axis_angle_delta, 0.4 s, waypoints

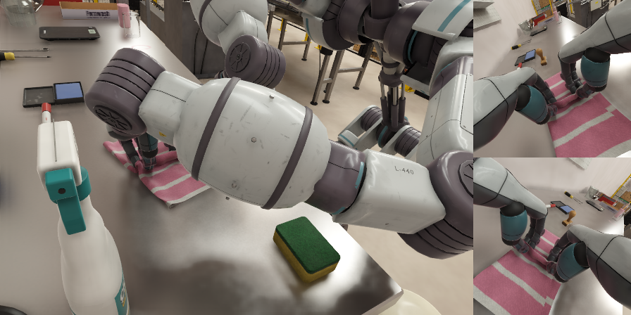R 697 58 21, 16 5 -98, 45 -89 3, 0, tips 23 52 150, 30 71 153, 7 71 152. L 779 82 21, -17 -5 -98, -17 98 -2, 0, tips 23 -52 150, 29 -72 153, 7 -72 152. Camera 880 581 404, -43 -69 -58, -88 46 11

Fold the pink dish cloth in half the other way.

right position: 0.0 0.0 0.3; rotation: 0.59 0.75 -0.30 0.1; thumb: 0.1 1.1 -0.4; index: -0.1 -1.1 -0.4; middle: 0.0 -0.4 -0.1
left position: 0.0 0.1 0.3; rotation: 0.79 0.57 0.22 0.1; gripper: 0.0; thumb: 0.1 -1.1 -0.4; index: 0.0 1.0 -0.3; middle: 0.0 0.3 0.0
